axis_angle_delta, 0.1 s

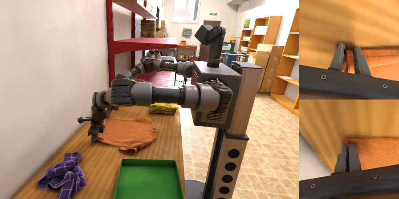R 700 -146 821, 34 20 -92, -94 3 -34, 4. L 672 143 821, 27 -21 -94, 1 -98 22, 20. Base. Camera 270 978 1414, 10 -93 -36, -99 -12 4

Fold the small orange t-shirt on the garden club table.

right position: 0.0 0.0 0.0; rotation: -0.59 -0.78 -0.18 0.1; gripper: 0.0
left position: 0.0 0.0 0.0; rotation: 0.95 -0.01 -0.31 0.2; gripper: 2.8
base: 0.0 0.0 0.0
